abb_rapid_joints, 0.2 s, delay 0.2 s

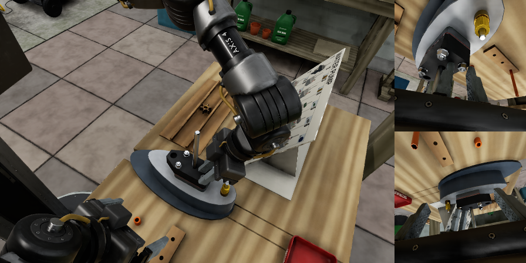R joints 58 22 -59 116 -80 -25 92, 466 -7 992, 17 56 -81, -96 29 0, 110. L joints 92 8 -125 57 -72 46 -23, 544 163 945, -44 -16 -88, 34 -94 0, 22. Torso joints 813. Base. Camera 602 -128 1468, -18 61 -77, 94 34 5
T_ROB_R: MoveAbsJ [58.5,22.0,-59.3,115.6,-80.0,-25.4,92.5], vmax, fine, tool0;
T_ROB_R: g_MoveTo 109.6;
T_ROB_L: MoveAbsJ [92.2,8.4,-124.9,57.1,-72.4,46.2,-23.3], vmax, fine, tool0;
T_ROB_L: g_MoveTo 22.1;
Set_torso [813.1];
Set_base [0.0,0.0,0.0];

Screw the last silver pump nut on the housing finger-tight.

T_ROB_L: MoveAbsJ [92.2,8.4,-125.0,57.0,-72.4,46.3,-23.4], vmax, fine, tool0;
T_ROB_L: g_MoveTo 0.1;
